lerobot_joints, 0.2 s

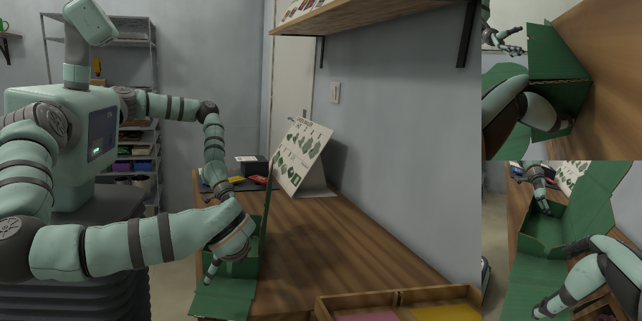R joints 32 65 -18 88 136 -94 -7, 459 -319 892, -31 23 -92, 56 83 2, 81, tips 12 -10 103, 18 89 104, 3 89 105. L joints 86 41 -105 104 6 -30 52, 499 -9 819, 62 -9 -78, 3 100 -8, 6, tips 12 -30 104, 17 -47 105, 4 -50 105. Torso joints 231. Camera 490 -896 1276, 0 96 -27, 100 1 2
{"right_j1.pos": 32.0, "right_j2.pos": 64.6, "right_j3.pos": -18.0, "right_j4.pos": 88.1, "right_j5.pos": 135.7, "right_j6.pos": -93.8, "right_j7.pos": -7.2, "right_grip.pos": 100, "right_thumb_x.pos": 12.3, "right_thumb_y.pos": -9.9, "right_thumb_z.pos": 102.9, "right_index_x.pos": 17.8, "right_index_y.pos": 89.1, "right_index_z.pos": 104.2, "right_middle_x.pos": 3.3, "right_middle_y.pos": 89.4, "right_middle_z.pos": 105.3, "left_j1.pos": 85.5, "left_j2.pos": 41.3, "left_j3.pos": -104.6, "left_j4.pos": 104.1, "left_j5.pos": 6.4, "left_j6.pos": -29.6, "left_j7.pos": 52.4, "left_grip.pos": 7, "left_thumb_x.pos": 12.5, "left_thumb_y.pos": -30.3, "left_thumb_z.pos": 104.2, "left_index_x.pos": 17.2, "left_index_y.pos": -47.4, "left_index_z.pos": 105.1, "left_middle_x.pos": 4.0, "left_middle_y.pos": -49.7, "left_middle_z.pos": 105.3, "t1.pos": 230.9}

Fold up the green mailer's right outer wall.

{"right_j1.pos": 28.3, "right_j2.pos": 65.4, "right_j3.pos": -15.9, "right_j4.pos": 85.8, "right_j5.pos": 137.9, "right_j6.pos": -90.8, "right_j7.pos": -5.8, "right_grip.pos": 100, "right_thumb_x.pos": 12.4, "right_thumb_y.pos": -9.5, "right_thumb_z.pos": 103.2, "right_index_x.pos": 17.8, "right_index_y.pos": 89.3, "right_index_z.pos": 104.1, "right_middle_x.pos": 3.3, "right_middle_y.pos": 88.9, "right_middle_z.pos": 105.2, "left_j1.pos": 84.4, "left_j2.pos": 41.2, "left_j3.pos": -104.0, "left_j4.pos": 103.7, "left_j5.pos": 5.0, "left_j6.pos": -29.7, "left_j7.pos": 52.3, "left_grip.pos": 0, "left_thumb_x.pos": 13.7, "left_thumb_y.pos": -40.1, "left_thumb_z.pos": 101.1, "left_index_x.pos": 16.9, "left_index_y.pos": -41.6, "left_index_z.pos": 103.0, "left_middle_x.pos": 4.0, "left_middle_y.pos": -46.0, "left_middle_z.pos": 103.9, "t1.pos": 230.6}
